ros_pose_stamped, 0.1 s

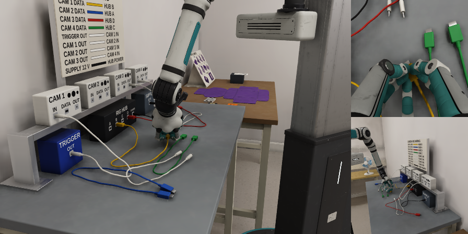R 195 470 35, 59 -30 -75, -67 35 -66, 15, tips 0 -10 145, 11 -3 144, 15 10 145, -14 11 146, -10 -2 144. Base. Camera -718 922 401, 85 -45 -29, -47 -88 0
pose: {position: {x: 0.1950, y: 0.4703, z: 0.0354}, orientation: {x: -0.488, y: 0.799, z: -0.298, w: 0.184}}
gripper: {position: 0.0153}
thumb: {thumb_x: 0.0000, thumb_y: -0.0103, thumb_z: 0.1447}
index: {index_x: 0.0106, index_y: -0.0031, index_z: 0.1436}
middle: {middle_x: 0.0151, middle_y: 0.0103, middle_z: 0.1454}
ring: {ring_x: -0.0143, ring_y: 0.0115, ring_z: 0.1457}
little: {little_x: -0.0099, little_y: -0.0022, little_z: 0.1440}
base: {forward: 0.0000, left: 0.0000, turn_left: 0.000}

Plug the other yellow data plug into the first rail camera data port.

pose: {position: {x: 0.1943, y: 0.4707, z: 0.0415}, orientation: {x: -0.488, y: 0.799, z: -0.299, w: 0.184}}
gripper: {position: 0.0006}
thumb: {thumb_x: 0.0000, thumb_y: -0.0079, thumb_z: 0.1436}
index: {index_x: 0.0070, index_y: -0.0027, index_z: 0.1418}
middle: {middle_x: 0.0055, middle_y: 0.0078, middle_z: 0.1420}
ring: {ring_x: -0.0052, ring_y: 0.0074, ring_z: 0.1417}
little: {little_x: -0.0063, little_y: -0.0020, little_z: 0.1421}
base: {forward: -0.0001, left: 0.0000, turn_left: 0.000}
